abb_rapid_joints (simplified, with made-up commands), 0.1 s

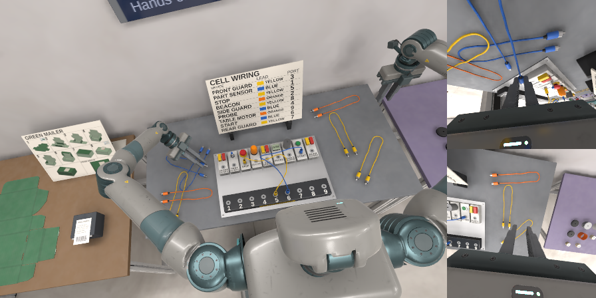R joints 107 63 -104 92 -82 91 28, 602 -481 278, 0 0 -100, 0 -100 0, 26. L joints 88 48 -121 74 -39 74 59, 562 312 75, -38 -54 -75, 81 -59 2, 14. Torso joints 775. Base. Camera 29 108 1163, 47 7 -88, -13 -98 -15
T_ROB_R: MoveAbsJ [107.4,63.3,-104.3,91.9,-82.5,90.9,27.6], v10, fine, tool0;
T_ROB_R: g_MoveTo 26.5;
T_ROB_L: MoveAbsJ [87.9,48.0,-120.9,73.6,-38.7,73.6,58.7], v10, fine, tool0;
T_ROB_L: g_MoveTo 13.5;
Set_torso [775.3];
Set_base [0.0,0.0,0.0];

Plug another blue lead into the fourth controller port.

T_ROB_R: MoveAbsJ [107.3,63.2,-104.3,91.9,-82.5,90.8,27.6], v10, fine, tool0;
T_ROB_L: MoveAbsJ [93.3,52.3,-118.0,79.7,-39.9,76.2,53.7], v400, fine, tool0;
T_ROB_L: g_MoveTo 0.4;
